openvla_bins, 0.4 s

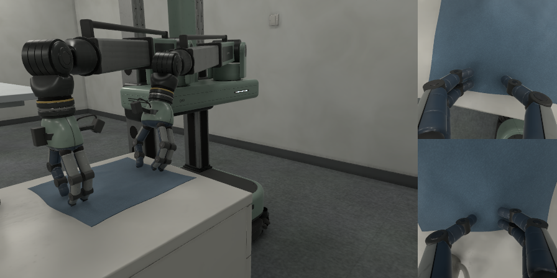R -262 101 561, 4 97 25, 78 13 -61, 35, tips 0 -27 145, 12 25 146, -12 25 146. L -142 56 706, -16 98 -12, -80 -5 60, 45, tips 0 32 146, 12 -31 147, -12 -31 147. Camera 857, -2 -96 -26

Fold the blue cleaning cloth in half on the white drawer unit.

129 133 129 128 128 128 72 128 128 128 128 128 128 128 128 128 128 133 130 128 128 128 93 128 128 128 128 128 128 128 128 128
